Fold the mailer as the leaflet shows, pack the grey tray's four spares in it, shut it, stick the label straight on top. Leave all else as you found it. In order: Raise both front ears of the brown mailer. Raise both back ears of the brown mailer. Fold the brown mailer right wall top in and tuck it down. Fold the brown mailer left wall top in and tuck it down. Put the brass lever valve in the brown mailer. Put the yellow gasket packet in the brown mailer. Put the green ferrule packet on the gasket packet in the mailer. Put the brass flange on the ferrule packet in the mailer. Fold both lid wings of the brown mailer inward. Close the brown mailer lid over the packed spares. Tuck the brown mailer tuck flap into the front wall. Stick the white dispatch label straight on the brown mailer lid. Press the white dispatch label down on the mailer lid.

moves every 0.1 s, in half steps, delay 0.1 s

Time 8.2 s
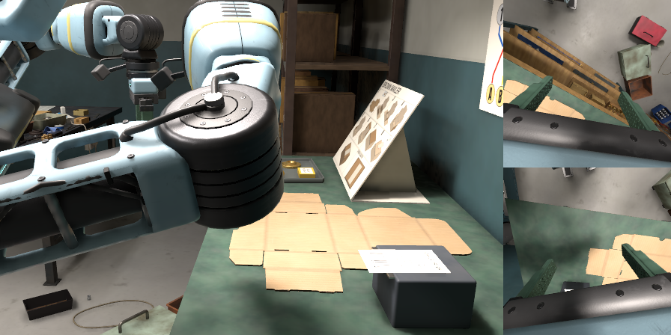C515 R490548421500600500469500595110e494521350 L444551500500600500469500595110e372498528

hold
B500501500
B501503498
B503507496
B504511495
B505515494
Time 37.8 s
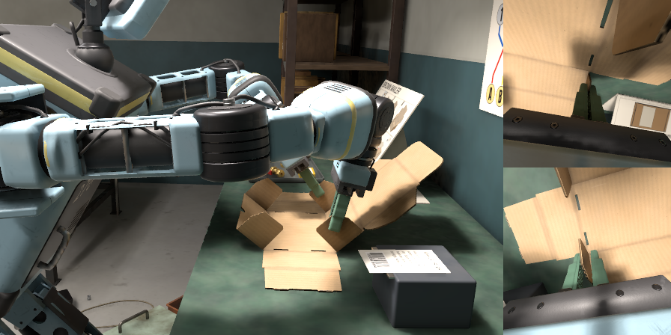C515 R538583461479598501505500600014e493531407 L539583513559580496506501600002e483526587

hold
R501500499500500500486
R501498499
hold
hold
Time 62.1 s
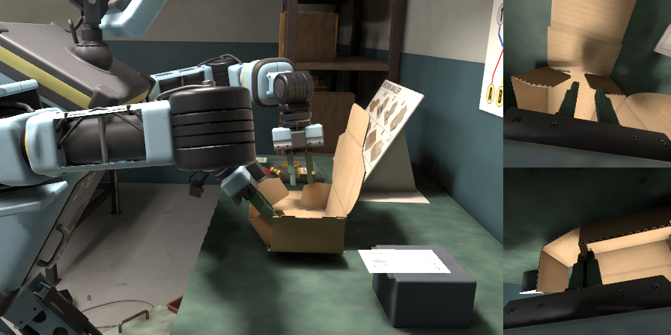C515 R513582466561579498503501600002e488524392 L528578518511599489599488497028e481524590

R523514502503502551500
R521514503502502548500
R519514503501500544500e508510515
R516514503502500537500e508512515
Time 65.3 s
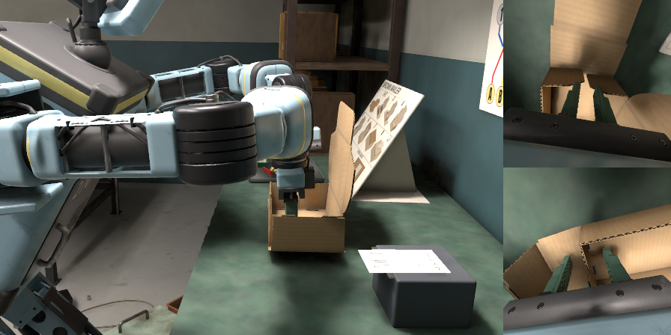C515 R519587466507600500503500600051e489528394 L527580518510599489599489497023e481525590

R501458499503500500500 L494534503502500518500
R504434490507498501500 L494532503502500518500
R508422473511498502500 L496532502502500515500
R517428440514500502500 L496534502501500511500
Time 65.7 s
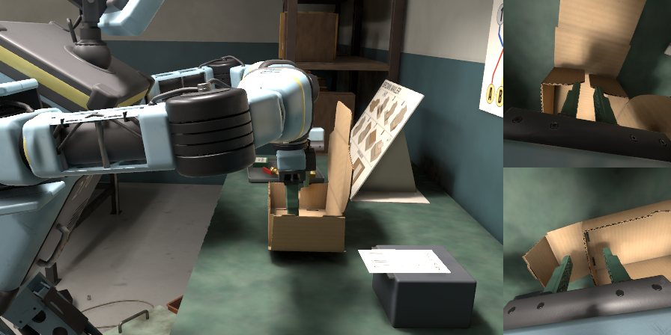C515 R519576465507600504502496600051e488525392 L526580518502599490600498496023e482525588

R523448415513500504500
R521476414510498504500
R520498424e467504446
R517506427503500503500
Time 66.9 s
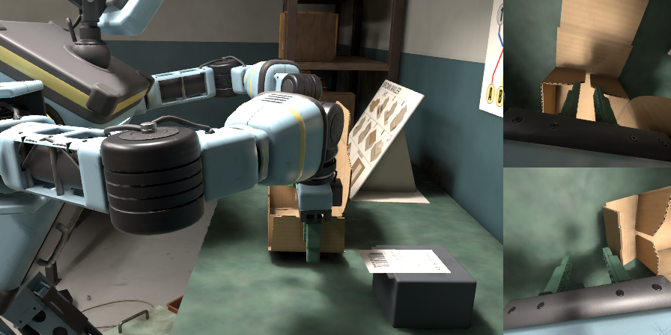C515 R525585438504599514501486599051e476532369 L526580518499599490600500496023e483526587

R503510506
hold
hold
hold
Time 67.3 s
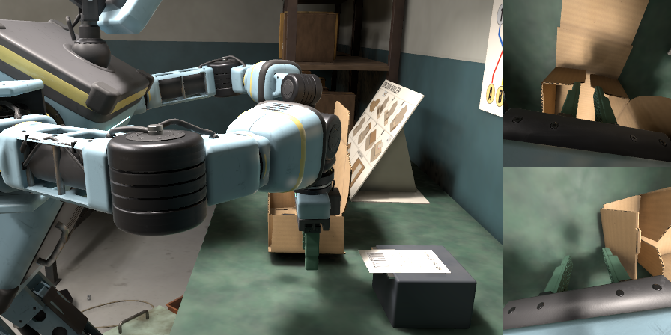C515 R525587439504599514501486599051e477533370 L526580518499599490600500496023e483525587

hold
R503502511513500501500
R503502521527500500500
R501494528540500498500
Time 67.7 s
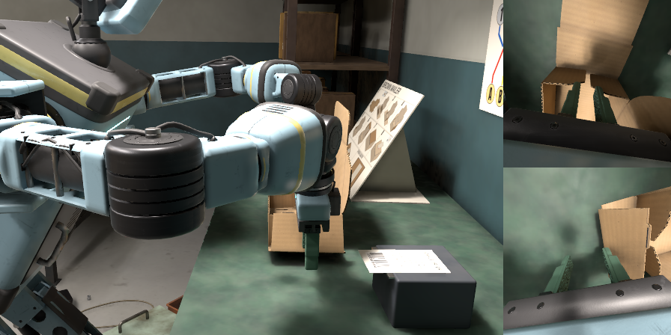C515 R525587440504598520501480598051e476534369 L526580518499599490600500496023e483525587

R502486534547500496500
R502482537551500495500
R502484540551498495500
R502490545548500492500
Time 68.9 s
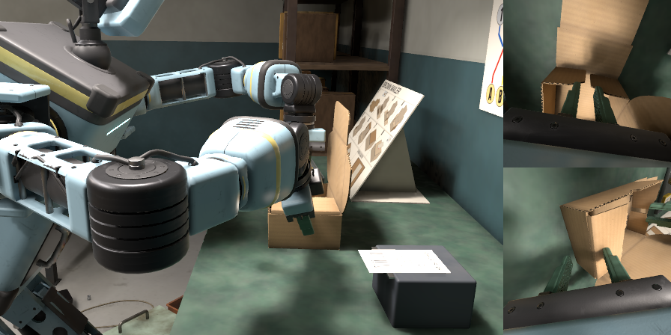C515 R526579465529578555493445583051e473540365 L526580518500599490600500496023e483526587

R513504533462514474500
R511504521475508483500
R507502507490504493500
hold
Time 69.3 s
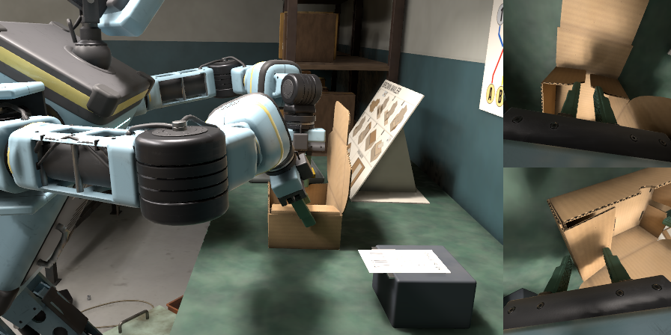C515 R527579470545583534493465594052e482533377 L526580518499599489600500496023e483526587

hold
hold
R513524501475508491488
R524544497454514480500
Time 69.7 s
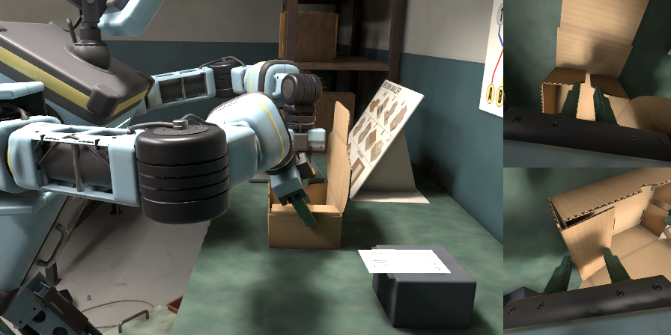C515 R528579470546583532494467594052e482533377 L526580518499599490600500496023e483526587

R525546499451516474500
R522540496461514478500
R514526496477508487500
hold
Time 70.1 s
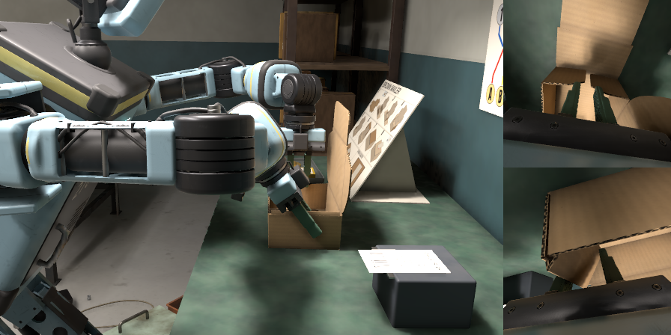C515 R532588469561580500501499600040e489531392 L526580518499599490600500496023e483526587

hold
hold
R508506488500500500468
R512510478
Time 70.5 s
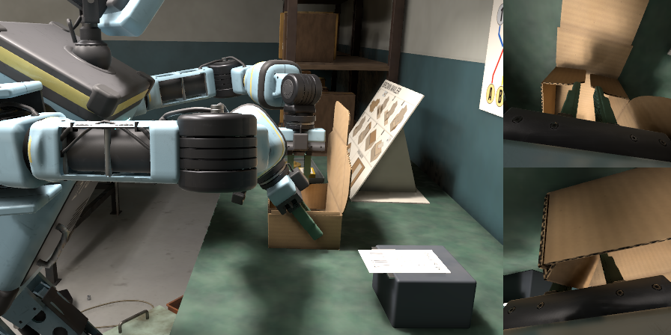C515 R532588469561579499502500600040e490531394 L526580518500599490600500496023e483526587

R509510484
R509508487
R508506497
R507512498
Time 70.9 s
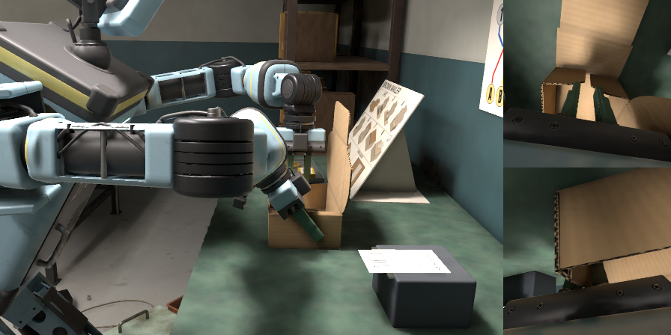C515 R533589466561579499502500600013e489532392 L526580518500599490600500496023e483526587

R507522498
R506536500
R506548500
R504556501
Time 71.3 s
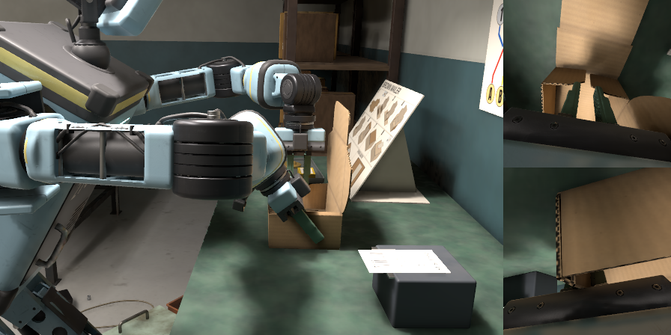C515 R533590466562578498503501600010e489533392 L526580518500599490600500496023e483526587

R504554501500498503497
hold
hold
hold
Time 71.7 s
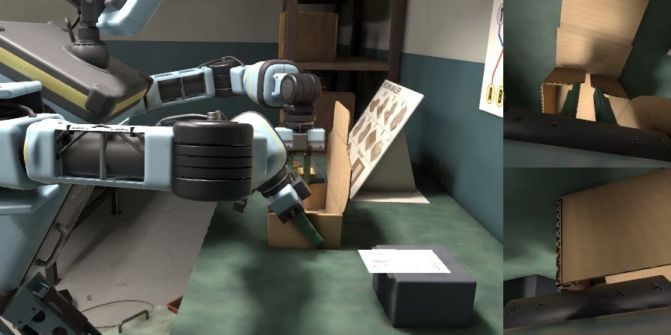C515 R532592466560580498503501600009e489534392 L526580518500599490600500496023e483526587

hold
R506534503 L499522501
R506522503e500504500 L497510500502496507500
R506520503e500502500 L497496500502474507500
L499486504505448507500
L500486527505426507500
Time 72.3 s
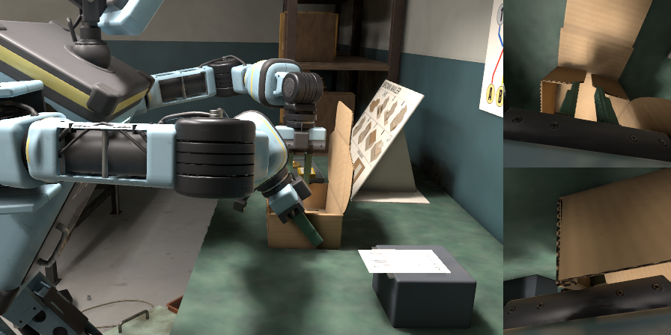C515 R532592466559581498503501600009e489532392 L526579518498600491600502504027e483525586

L506492554505416507500e479488532
L506502568505412507500e475486537
L505506569505410507500e472492540
L505506569504410504500e472498540
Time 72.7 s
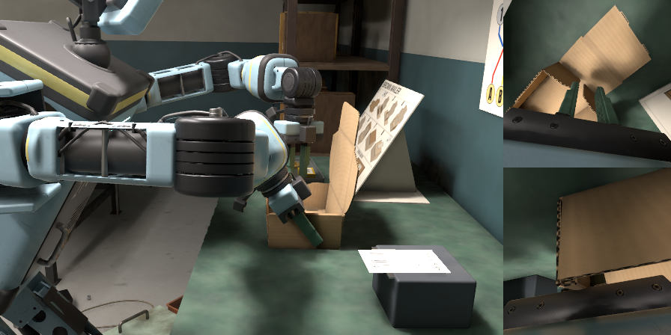C515 R532592466559581498502501600009e489532392 L526577527498600493580506559028e479522592

L506506570504410504500e474496535
L506506568504412504500e475496531
L504512568506418503500e476502530
L506530570504446501500e472510534
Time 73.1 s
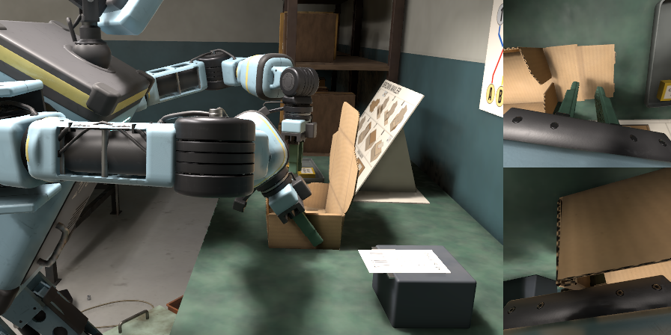C515 R532592466559581498502501600009e489532392 L527578542499600495526505596028e474521600

L508554572
L508566575
L506562568
L505540545
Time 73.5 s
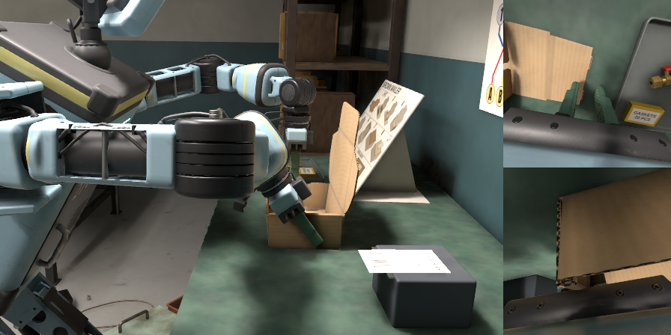C515 R532592466559581498502501600009e489533392 L528587557499600497503503600028e468526607

hold
hold
hold
hold
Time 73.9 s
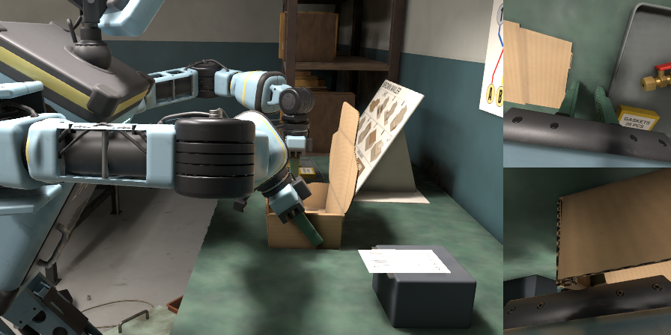C515 R532592466559581498502501600009e489533392 L528592563499600497503503600028e466528609

L503504500
L506504500
L506504500
hold
hold
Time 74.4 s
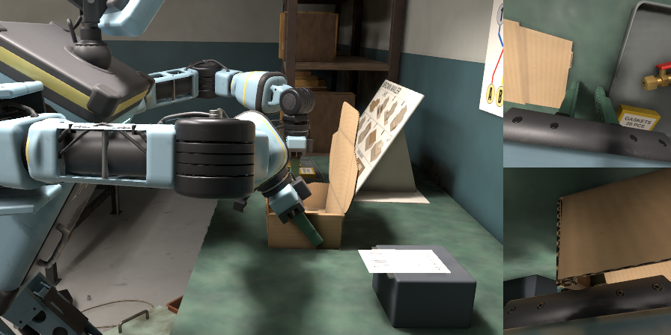C515 R532592466559581498502501600009e489533392 L529592563499600497503503600028e466528609

L498506496503498500500
L494512492506498500500
L494516492
L500518494
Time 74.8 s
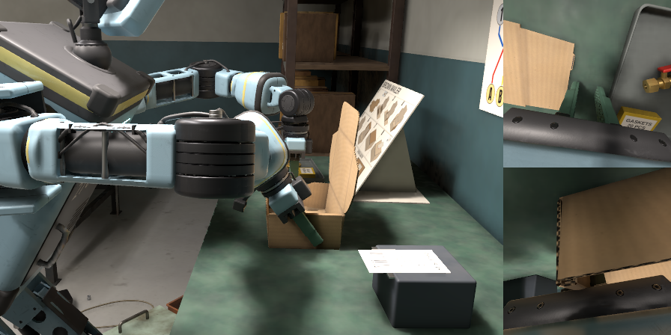C515 R532592466559581498502501600009e489533392 L528593562500600499502501600028e467528608

L502514489
L502506483
L502504483
L501500487
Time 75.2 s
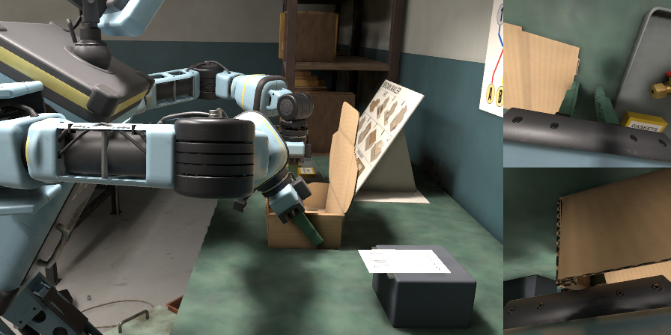C515 R532592466559581498502501600009e489533392 L527595560500600500502500600025e468529607

L501492487e504488496
L502482486
L502472483
L500470482
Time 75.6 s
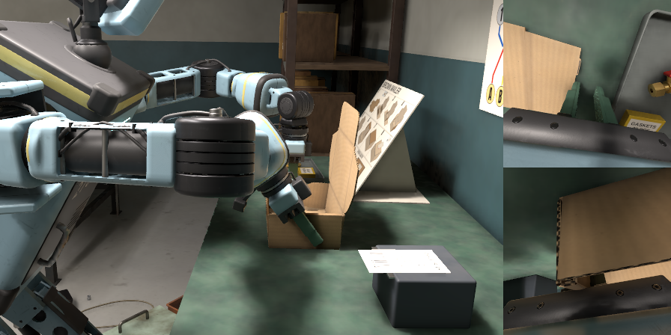C515 R532592466559581498502501600009e489532392 L527593560500600501502499600024e468527607

L500468479
L500470473
L500474467
L499480462
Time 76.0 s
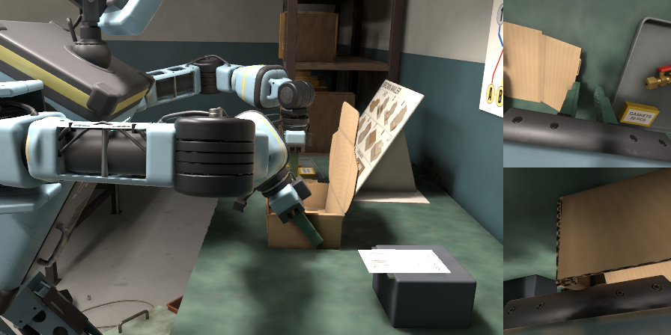C515 R532592466559581498502501600009e489532392 L527586557500600501502499600025e469525606

L498488458
L498500455
L499510456494500500500
L504508466492500500500e511500488
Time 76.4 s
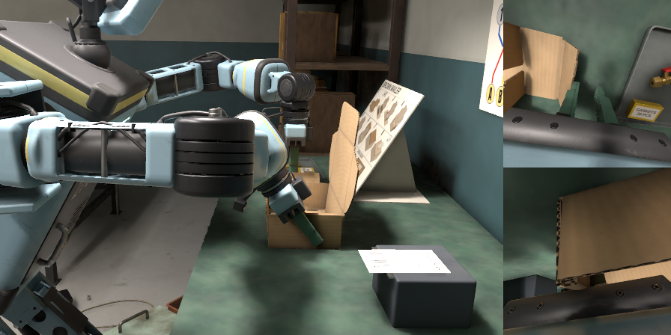C515 R532592466559581498502501600009e489532392 L526582550500600500502500600027e471523603

R506518500 L503506481
hold
hold
hold
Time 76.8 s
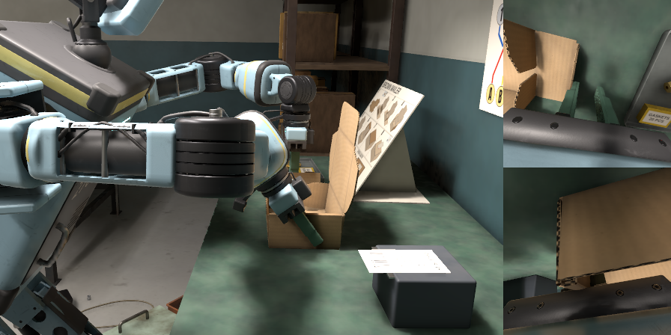C515 R532592466559581498502501600009e489532392 L527583545500600496502504600027e472523602

L501512499494500500525
L503524497489500501500
L503534500489500501500
L504536501493500499500
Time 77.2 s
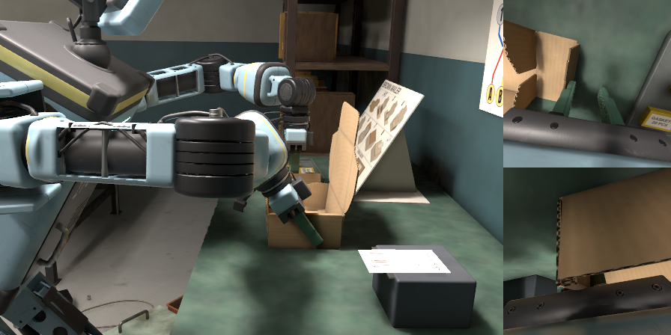C515 R532592466559581498502501600009e489532392 L526585545500600492502508600045e472525603

L504524498491500498500
L503508494489500498500
L500492492483500498500
L499480486476500497500
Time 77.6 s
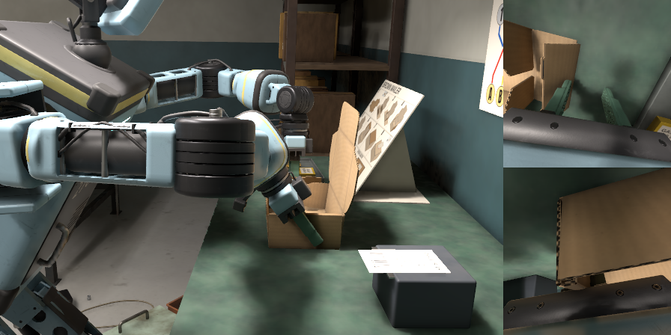C515 R532592466559581498502501600009e489532392 L527589545501599485502515599052e470528605

L500478479466500496500
L503480470455502497500e473520527
L502482464449502497500e469524529
L501484460449500497500
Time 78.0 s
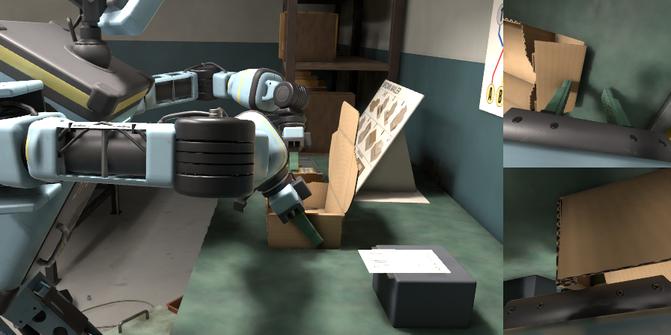C515 R532592466559581499502501600009e489532392 L526584541503592461503539592052e465531610

L499492456452498494500
L499498453459498492500
L499494456474498490500
L499490456491498489500
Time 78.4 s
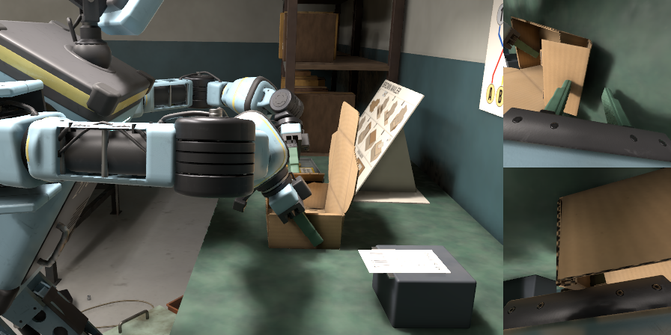C515 R532592466559581499502501600009e489532392 L526581532508573432505568573052e460538615

L501488457511494485500
L502490459525490482500
L505492459534488477500e528446474
L508494461538488475500
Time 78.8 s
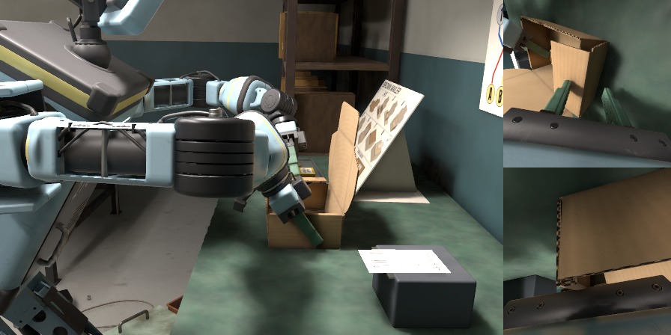C515 R532592466559581499502501600009e489532392 L526578523519574435509564576052e462536613

L509500463540486471500
L508508467537486471500
L507502480522490482500
L507502493508496494500
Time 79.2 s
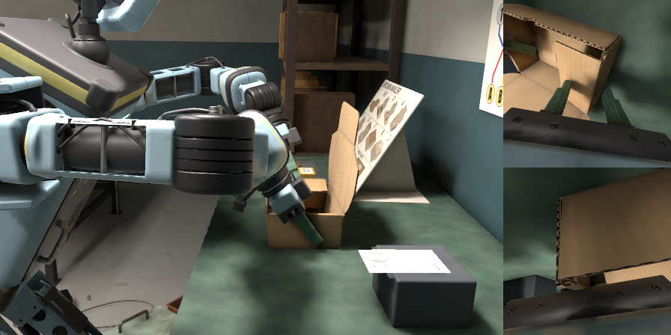C515 R532592466559581499502501600009e489532392 L527578515540582460512539591052e470526605

hold
hold
hold
L514524505525492490488
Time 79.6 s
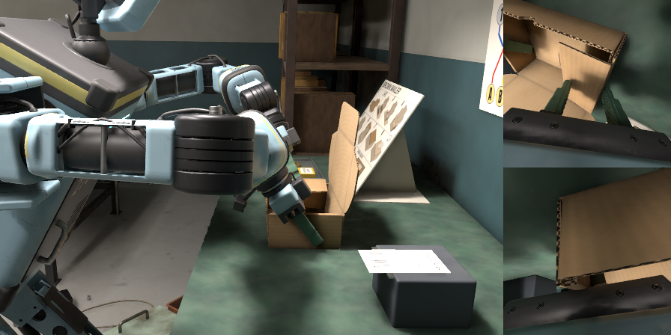C515 R532592466559581499502500600009e489532392 L527578514543582464511535593052e471525603

L526542507547484478500
L529546507548482473500
L524540506538486475500
L514524505522492485497
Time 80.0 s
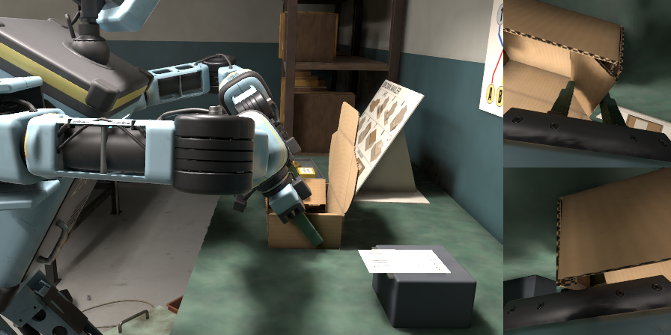C515 R532592466559581499502500600009e489532392 L531584515556582489506510599041e479524594

hold
L503504503
hold
hold
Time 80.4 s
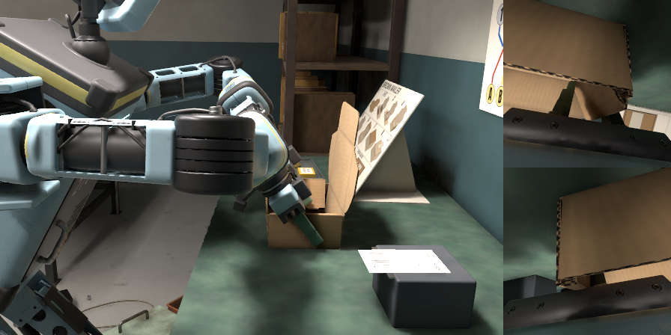C515 R532592466559581499502500600009e489532392 L532587515562579498502500600038e482524589

L508506512500500500470e496496504
L511510521
L511508518
L510510509
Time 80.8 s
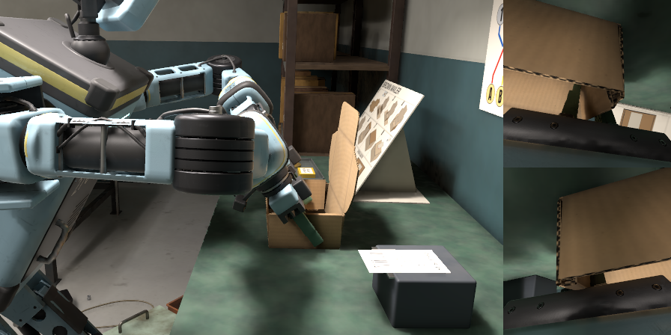C515 R532592466559581499502500600009e489531392 L533587517562579498503501600017e481524590

L509510505
L509514502
L509526502501500501495
L509538502501500501500
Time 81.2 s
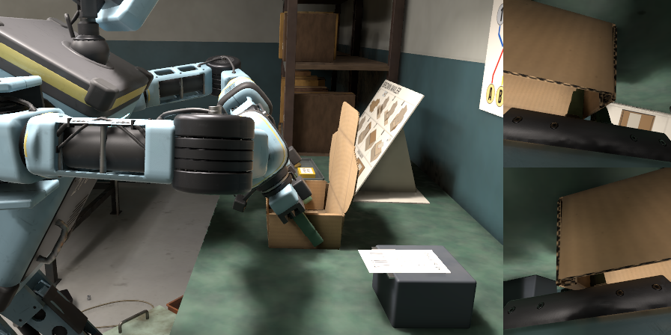C515 R532592466559581498502500600009e489531392 L533588518562578498503501600011e480524591

L507546501
L506552500
L506552500
hold
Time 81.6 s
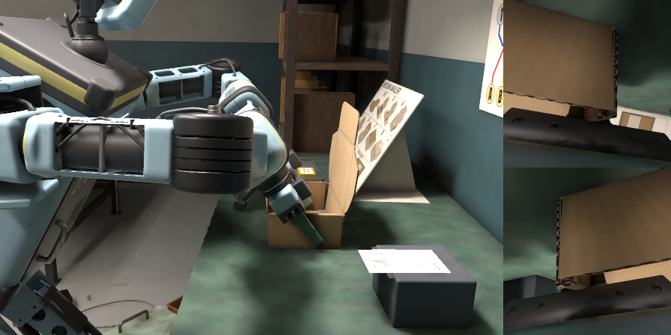C515 R532592466559581498502500600009e489532392 L533590518562578499502500600010e481526591

hold
hold
R504512501500500494521 L507526501499500499520
R503504503 L504506501e499496501
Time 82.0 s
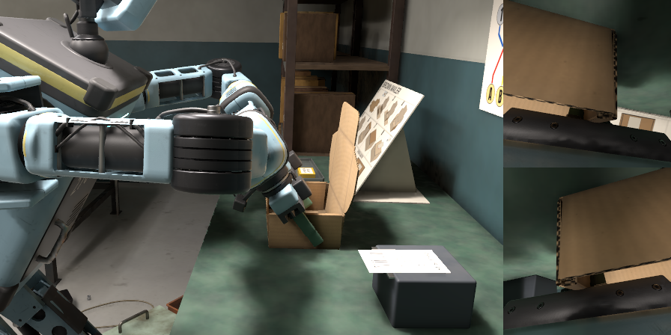C515 R532592466559581498502500600009e489532392 L533591518561579499502500600009e481526590

R490488502 L493484502
R475468501 L477464501
R453442501 L455438500
R439424496501500501500 L438422506501500501500
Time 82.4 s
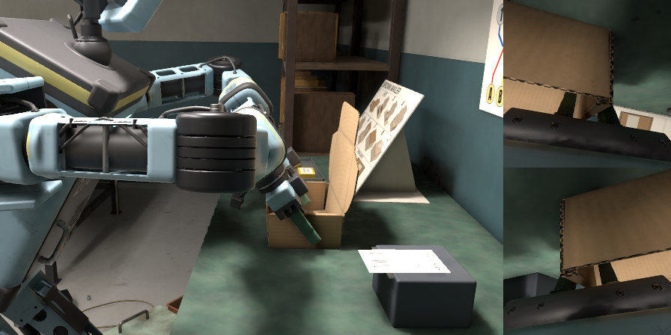C515 R529587466560580498502501600030e488528391 L529586518561579498502500600029e479522593

R430416467500500524500e491474492 L431414535501500525500e463478544
R429416439501502547500e460450434 L434418562501500550500e455512559
R453444442518524543500e458456436 L479452568502500558500e474524541
R485470460532556524500 L533486559502500558500
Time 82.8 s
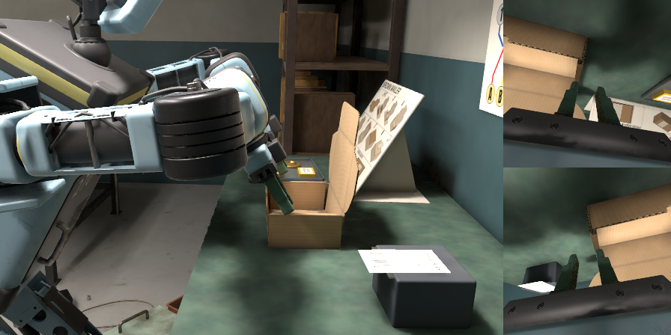C515 R514569458544590499505499600030e482519380 L516568527542591499502500600029e472521602

R503494467536574517500 L549508568503514551500
R510494468536580514500 L522504595501546528500
R507492468536584514500 L491502621502568510500
R504492471533586514500e482506473 L483500630501576501500e420516574
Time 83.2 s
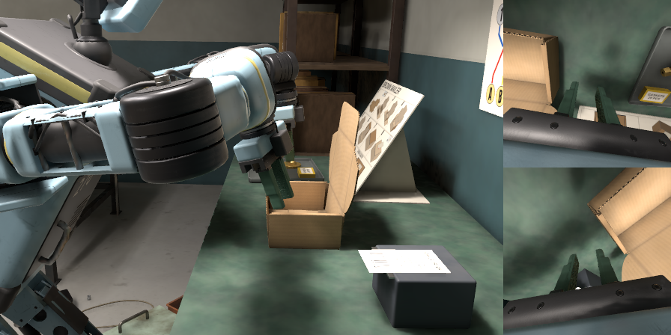C515 R515567451533594503550480584030e479521375 L523569541514599497517500599029e470524605

R506494470532584515500e483504477 L485500624501576501500e422512559
R511494467529582515500e483504477 L489502620500574500500e426516549
R510494466528584517500e483504480 L489500620499574499500e436518542
R508492467526588518500 L487522610499566499500e441520533
